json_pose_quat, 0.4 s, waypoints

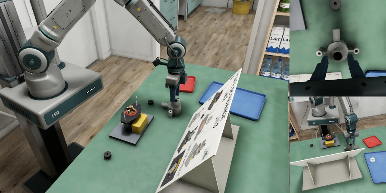R 520 291 82, 0 0 -100, -17 99 0, 42. Camera 891 -442 674, -48 66 -59, 83 56 -4
{"arm": {"position": [0.520, 0.291, 0.082], "rotation": [0.002, -0.083, 0.997, 0.001], "gripper": 0.042}}

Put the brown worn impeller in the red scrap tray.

{"arm": {"position": [0.499, 0.251, 0.167], "rotation": [0.001, -0.083, 0.997, 0.001]}}
